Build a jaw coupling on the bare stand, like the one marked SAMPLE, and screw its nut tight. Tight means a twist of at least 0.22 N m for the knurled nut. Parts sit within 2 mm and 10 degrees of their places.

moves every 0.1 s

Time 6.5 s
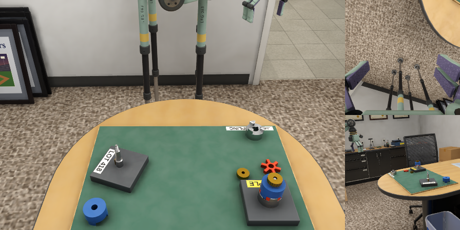C540 R576604506499600496409497459120e583587587

hold
B505500500
B517500500
B533500500
B547500500
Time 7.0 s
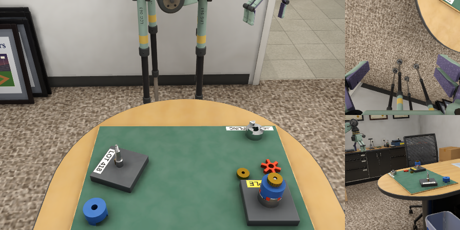C540 R576604497499600496409497459120e583587581

B556500500
B556500500
B550500500
B539500500
B524500500
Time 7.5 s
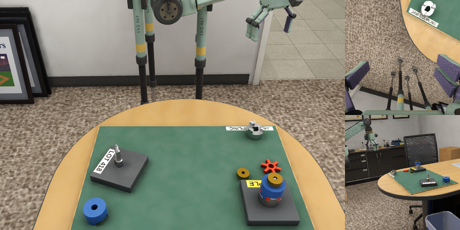C540 R573605471499600497409497459120e581587554

hold
hold
hold
hold
hold
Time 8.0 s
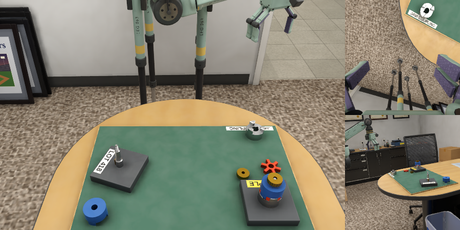C540 R573604471499600496409497459120e580587552

hold
hold
R500501499500500500460e499497502
R499503497499501500460e498494504
R498507493498502499460e497490505
R496512487497503498460e496488505
